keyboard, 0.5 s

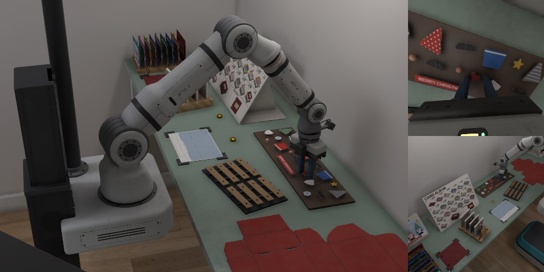R 327 1007 1581, 1 100 0, 62 0 -79, 30. Base. Camera 1035, 0 48 87, 100 0 0

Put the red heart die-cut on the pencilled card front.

> f2 x13
